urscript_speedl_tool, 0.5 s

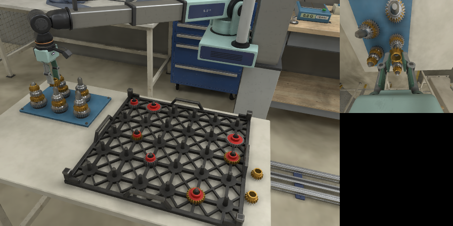R -447 565 965, 0 100 0, -28 0 -96, 28. Base. Camera 736, 2 60 80, 100 -4 0

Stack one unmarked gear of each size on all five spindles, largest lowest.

speedl(in_tool([-0.001, 0.000, 0.064, 0.00, 0.00, 0.00]), a=5)
rq_move(213)
set_base([0.000, 0.000, 0.000])
